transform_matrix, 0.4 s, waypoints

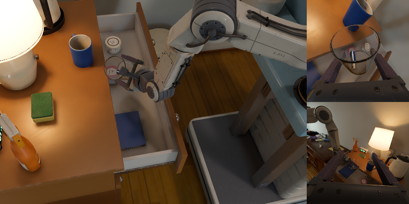R 458 -315 1196, 82 57 -9, 58 -81 8, 80. L 740 -165 868, 35 -80 -49, -45 -60 66, 74. Camera 839 517 1675, -18 -53 -82, -97 22 7
right matrix: 0.025 0.579 0.815 0.458 0.117 -0.812 0.572 -0.315 0.993 0.081 -0.088 1.196; gripper: 0.080
left matrix: 0.822 -0.447 0.352 0.740 0.015 -0.602 -0.798 -0.165 0.569 0.662 -0.488 0.868; gripper: 0.074

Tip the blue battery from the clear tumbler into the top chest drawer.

right matrix: 0.024 0.579 0.815 0.458 0.117 -0.812 0.572 -0.315 0.993 0.081 -0.087 1.196
left matrix: 0.913 -0.278 0.299 0.716 0.101 -0.556 -0.825 -0.176 0.396 0.783 -0.480 0.831; gripper: 0.064
